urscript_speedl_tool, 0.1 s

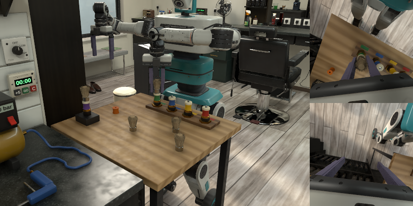R -295 362 1635, 0 100 0, 80 0 -61, 128. L 12 447 1289, 1 100 0, 100 -1 -9, 38. Base. Camera 542, 0 37 93, 100 0 0

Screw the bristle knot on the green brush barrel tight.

speedl(in_tool([0.000, 0.000, 0.000, 0.00, 0.00, 0.00]), a=5) # right
rq_move(0) # right
speedl(in_tool([-0.003, -0.001, 0.001, 0.00, -0.01, 1.57]), a=5) # left
rq_move(186) # left
set_base([0.000, 0.000, 0.00])
